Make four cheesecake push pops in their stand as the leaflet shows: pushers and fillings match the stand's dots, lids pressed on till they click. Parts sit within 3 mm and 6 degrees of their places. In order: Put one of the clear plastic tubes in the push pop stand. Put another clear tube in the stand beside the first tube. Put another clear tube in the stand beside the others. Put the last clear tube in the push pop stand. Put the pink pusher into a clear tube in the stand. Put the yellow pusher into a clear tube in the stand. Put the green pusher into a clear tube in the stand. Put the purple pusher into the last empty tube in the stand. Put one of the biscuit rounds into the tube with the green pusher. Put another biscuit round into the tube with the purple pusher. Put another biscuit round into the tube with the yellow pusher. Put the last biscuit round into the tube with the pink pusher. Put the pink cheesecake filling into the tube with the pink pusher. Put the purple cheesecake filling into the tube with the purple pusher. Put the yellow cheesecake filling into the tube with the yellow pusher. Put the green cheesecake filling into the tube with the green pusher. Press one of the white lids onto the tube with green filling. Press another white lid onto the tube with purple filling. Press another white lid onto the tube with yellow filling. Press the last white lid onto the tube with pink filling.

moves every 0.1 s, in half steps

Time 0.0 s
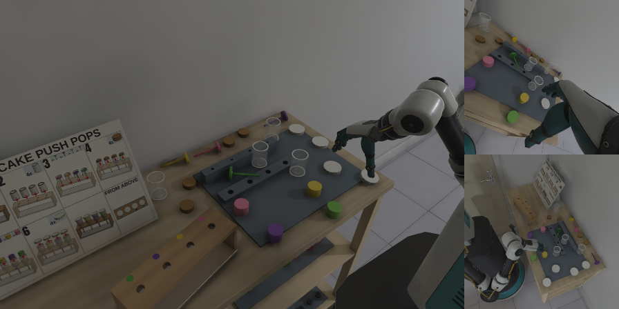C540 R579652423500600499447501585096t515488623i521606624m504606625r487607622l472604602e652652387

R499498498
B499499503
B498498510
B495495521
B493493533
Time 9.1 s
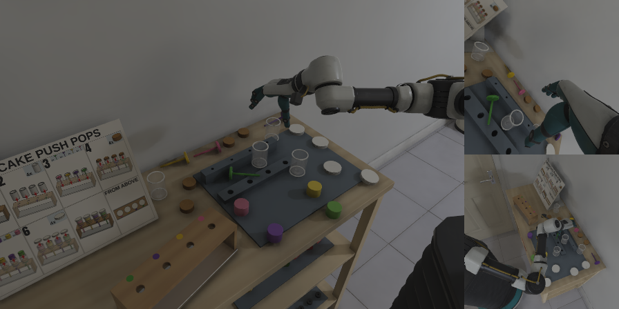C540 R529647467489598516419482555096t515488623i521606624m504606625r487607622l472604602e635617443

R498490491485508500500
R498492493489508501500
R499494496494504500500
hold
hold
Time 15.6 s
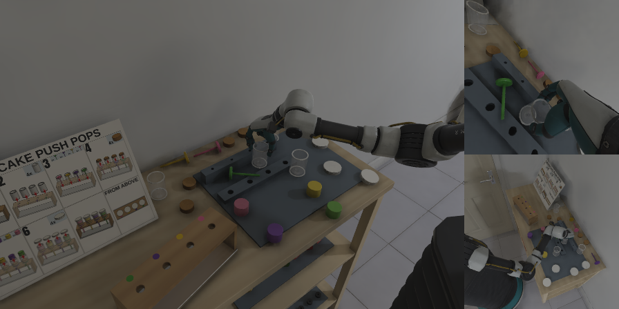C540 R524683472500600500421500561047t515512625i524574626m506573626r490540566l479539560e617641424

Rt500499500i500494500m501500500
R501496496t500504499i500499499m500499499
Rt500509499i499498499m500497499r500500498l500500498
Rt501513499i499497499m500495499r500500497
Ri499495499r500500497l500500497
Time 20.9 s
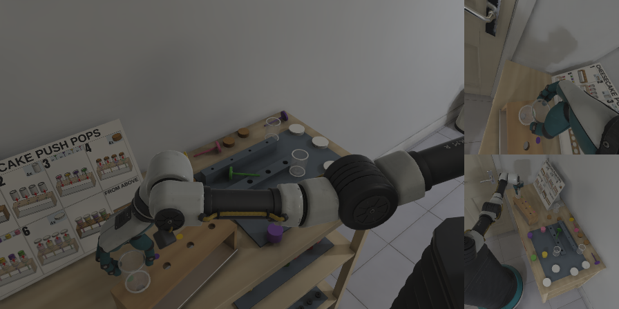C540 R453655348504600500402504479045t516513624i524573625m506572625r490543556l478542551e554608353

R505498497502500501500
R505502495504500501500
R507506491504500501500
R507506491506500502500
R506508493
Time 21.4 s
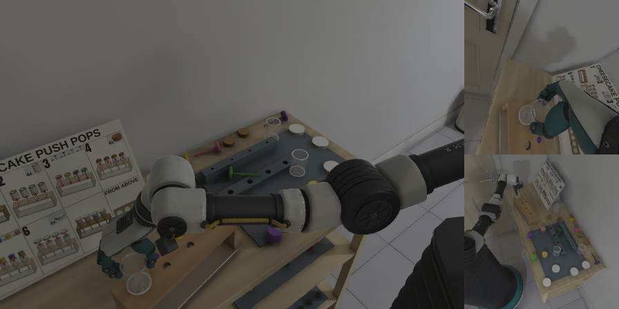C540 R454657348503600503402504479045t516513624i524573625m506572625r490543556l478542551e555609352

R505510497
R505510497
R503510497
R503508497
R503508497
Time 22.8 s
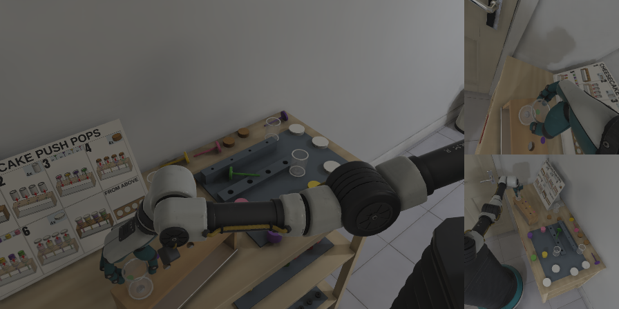C540 R454661348503600503402504479045t516513624i524573625m506572625r490543556l478542551e556611352

hold
R505498497
hold
hold
Rt500506500i499497500m500497499
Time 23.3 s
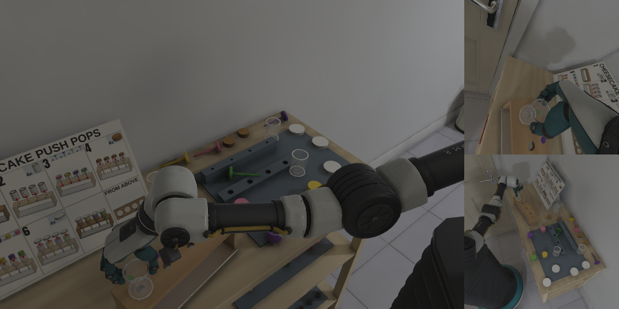C540 R454661347503600503402503479045t516513624i524573625m506572625r490543556l478542551e556611352

Rt500499500i500499500m500499500
Rt500498500i500502500m500502500
Rt500496500i500504500m500504500
Rt500491500i500513500m500515500r500499502l500499501
Rt500490500i500516500m500518500r500496504l501497503
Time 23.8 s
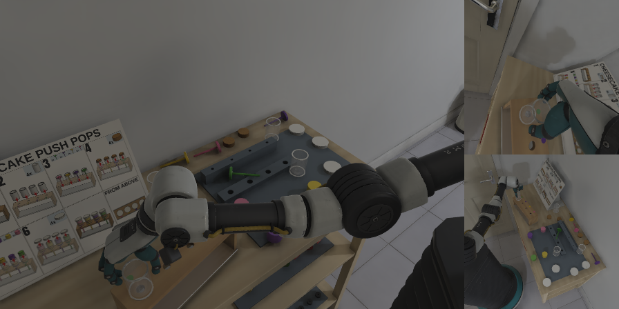C540 R454661347503600503402504479063t515505625i524583626m506583626r490542557l478541551e556611352

Rt500495500i500511500m500512500r500499505l500499504
Rr500499503l500499503
Rt500501500r500501505l501499505
Rl501499504
Rl501500504
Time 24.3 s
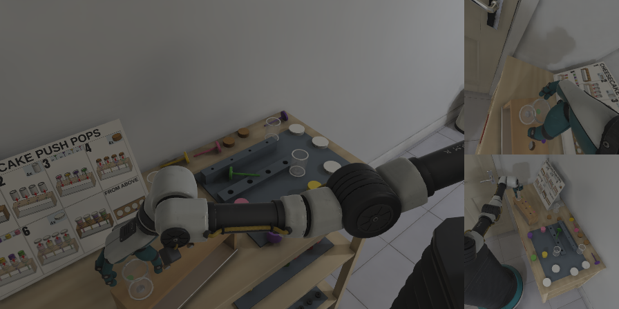C540 R454661347503600503402504479073t515503625i524590626m507591626r490541564l479539559e556611352

Rr500500502
Rl500500501
R502494499t500498500i500502500m500502500r500499501
R502488499
R502478499
R504468501
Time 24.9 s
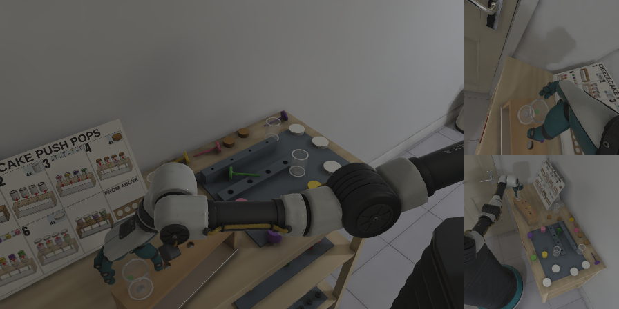C540 R454659348503600503402504479076t515501625i524592626m507592626r490540566l479539560e556611352

R505458504
R509450511
R514448523
R525458544
R536472564
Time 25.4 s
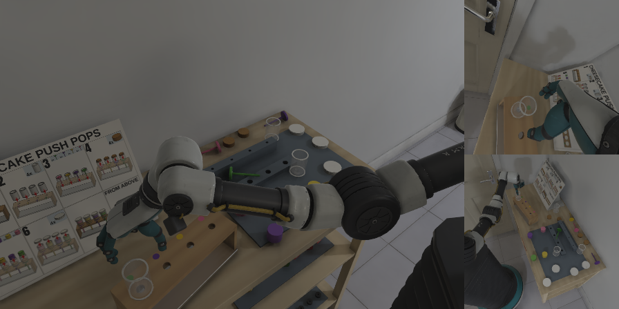C540 R457649354503600503402503479076t515501625i524592626m507593626r490540566l479539560e557614353

R543484581500504500500
R546492586500510500500
R546500588501514498500
R546504588501518498500
R546506586500520500500
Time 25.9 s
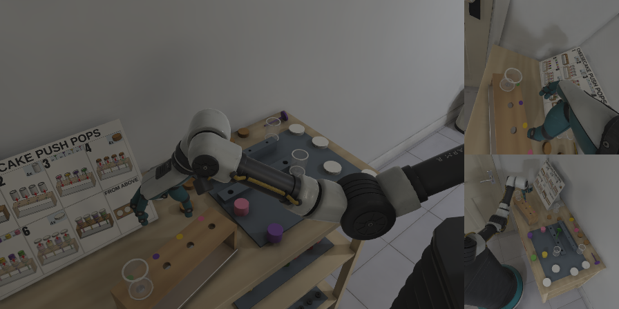C540 R468649376503600503401503489076t515501625i524592626m507593626r490540566l479539560e562626362

R548508586500524500500
R550508589500524500500
R547508590500526500500
R548508586500528500500
R547508582500530500500
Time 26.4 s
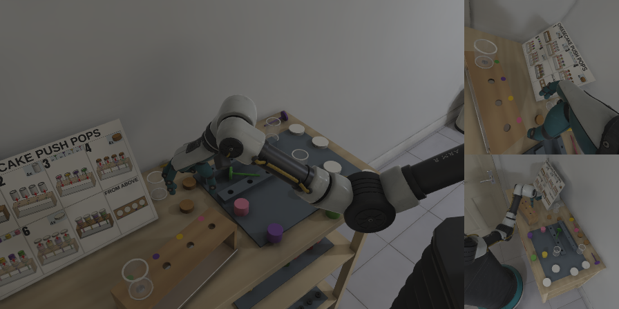C540 R480652398503600502401503511076t515501625i524592626m507593626r490540566l479539560e570636373

R547508582500530500500
R548510586500530500500
R548510586502532501500
R548508586501532502500
R549506585499532502500
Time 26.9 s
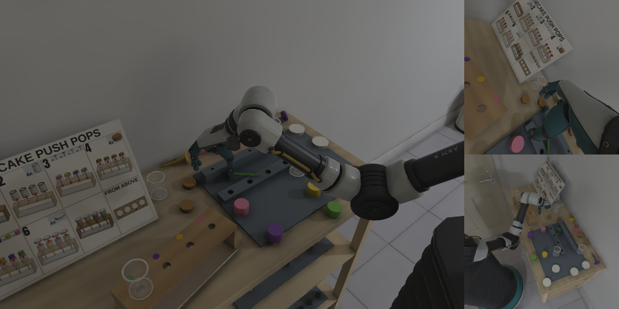C540 R492655419502600501407501537076t515501625i524592626m507593626r490540566l479539560e579643386

R550504587500532500500
R546504586500532500500
R546506586500532500500
R546510586500532500500
R546510586501530502500
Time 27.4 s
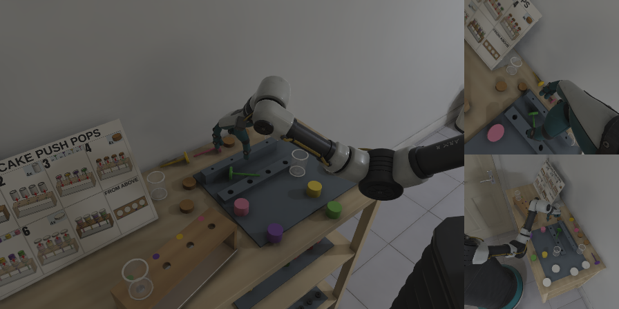C540 R503657441502600500421502561076t515501625i524592626m507593626r490540566l479539560e589644401

R547510584501528502500
R547506584502528501500
R545506582500526500500
R543508583500526500500
R544510585500524500500
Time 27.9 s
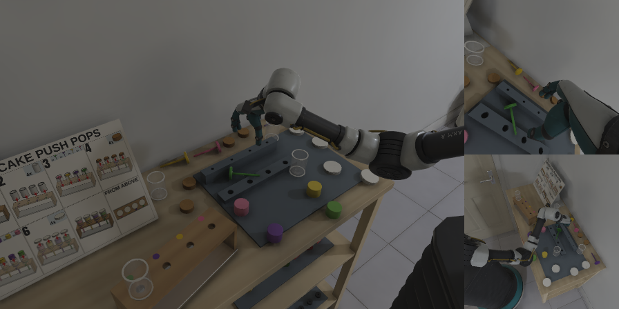C540 R514660462501600499436501577076t515501625i524592626m507593626r490540566l479539560e599641415

R548510588500522500500
R548512586501518502500
R548512586501516502500
R548512586
R546510586500504500500
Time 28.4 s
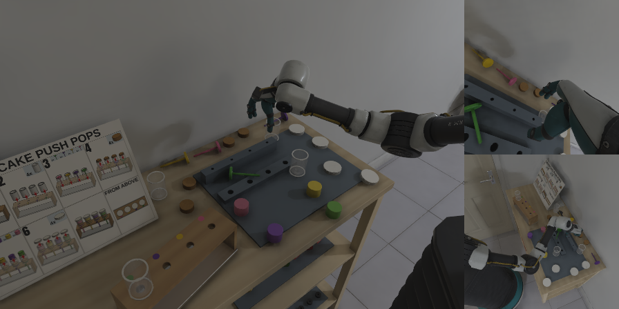C540 R525664484500600499446501584076t515501625i524592626m507593626r490540566l479539560e609635427

R547514584
R545520582
R541530574
R534540562
R523548542
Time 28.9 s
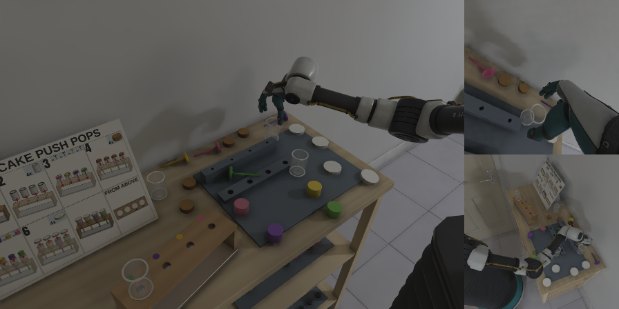C540 R535672503500600499447501585076t515501625i524592626m507593626r490540566l479539560e614629434

R515550527
R509544513
R505538505
R502528501
R501518498
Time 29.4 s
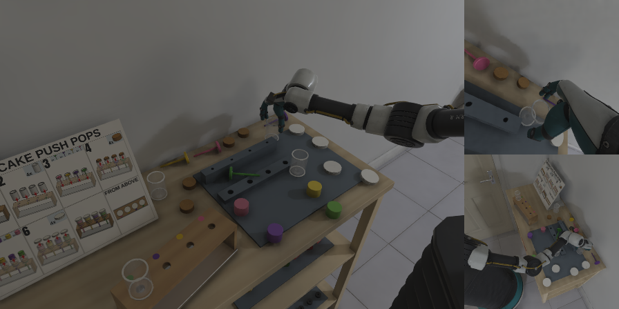C540 R536682506500600499447501585076t515501625i524592626m507593626r490540566l479539560e611631431

R501506498
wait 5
R501496496
hold
hold
Rt500504500i500496500m500495500
hold
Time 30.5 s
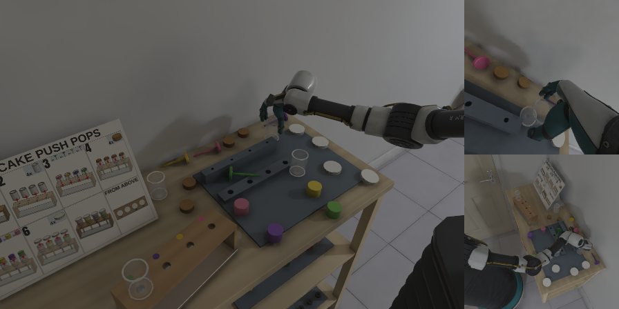C540 R536683506500600499447501585072t515503625i524590626m507590626r490540566l479539560e610631431

Ri500496500m500495500
Rt500504500i500496500m500495500
Ri500496500m500495500
Rt500504500i500496500m500495500
Rt500504500i500495500m500495500
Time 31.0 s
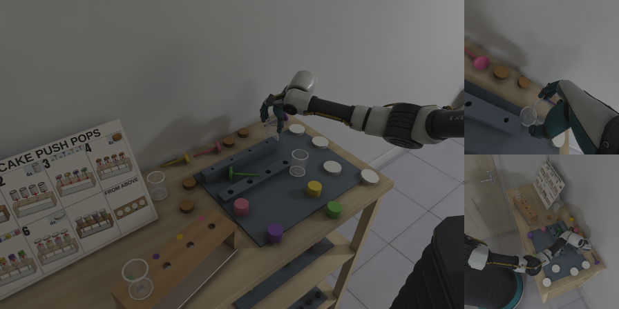C540 R536683506500600499447501585060t515508625i524583626m506582626r490540566l479539560e610631431

Rm500495500
Rt500504500i500495500m500495500
Rt500504500i500495500m500494500
Rt500504500i500495500m500494500
Rt500504500i500494500m500494500
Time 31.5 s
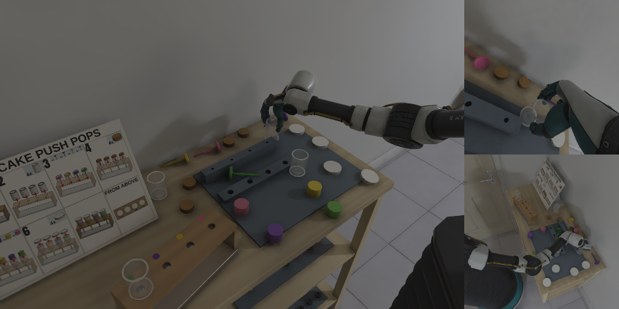C540 R536683506500600499447501585048t515512625i524576626m506575626r490540566l479539560e610631431

Rt500499500i500494500m500500499
Ri500494500
Rt500503499i499499499m500497499
Rt500509499i499498499m500495499r500500499l500500499
Rt500514499i499496499m500493499r500500497l500500497
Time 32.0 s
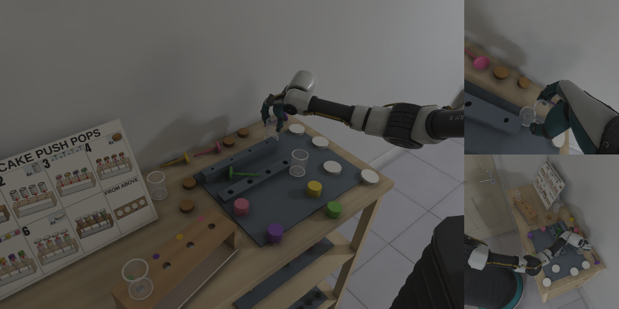C540 R536683506500600499447501585046t515512624i524572625m506573625r490540565l479539559e610631431

Rt500512499m500494499l501500497
Ri500495499r500500497
R501494498r500500497l501501497
R501486496
R501478496r500500497l500500498
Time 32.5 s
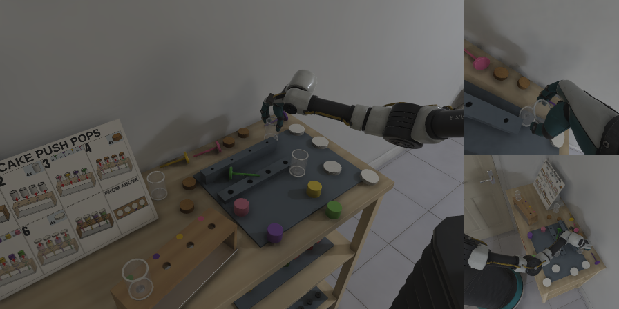C540 R536682506500600499447501585045t515513624i524572625m507573625r490540560l479540555e610631431

R501466496m499493498l500500498
R499456496t501511499r500501497l500500498
R498444491
R496436486
R489428472500498500500r499501499l500501499
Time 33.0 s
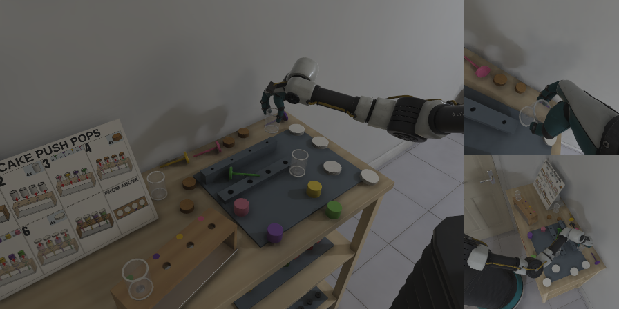C540 R535671504500600500447500585045t516513624i524572625m506573625r490541557l479540552e613628434

R483426456500496500500
R473438434500492500500
R465452419500488500500t500511499r500501499l500501499
R459468411500482500500
R457476409500480500500
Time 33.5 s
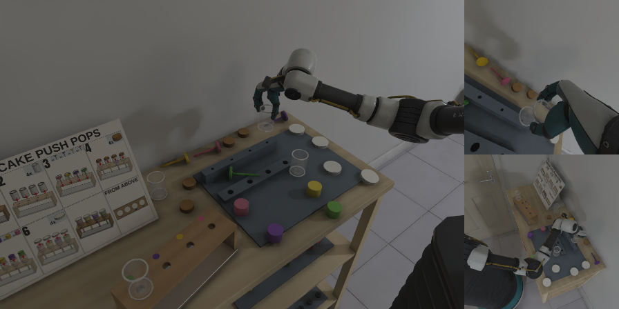C540 R527659487500600500439500579045t516513624i524572625m506573625r490543556l478542551e614629434

R459482409498478499500
R461482412498478499500
R461482410500476500500
R458482405500474500500
R457484403500474500500
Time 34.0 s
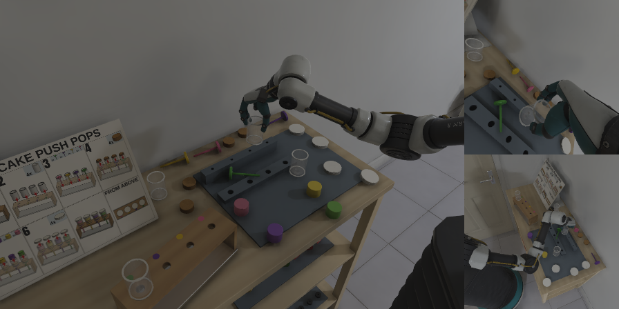C540 R517655466500600500424500565045t516513624i524572625m506573625r490543556l478542551e608636426

R455486402500474500500
R457488404500472500500
R456486406500470500500
R459486409500470500500
R461488410500472500500
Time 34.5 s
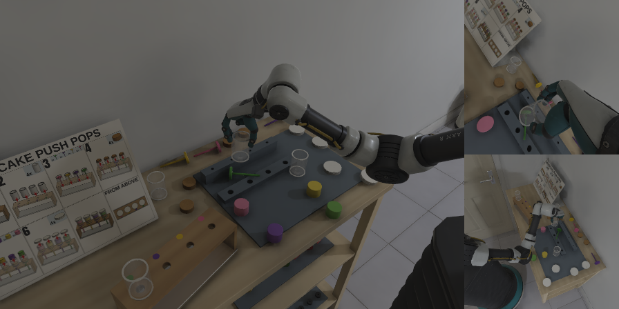C540 R506653443500600501411500545045t516513624i524572625m506573625r490543556l478542551e596642412

R459486409500472500500
R457484409500472500500
R453484408500472500500
R453486408500472500500
R456488406500472500500
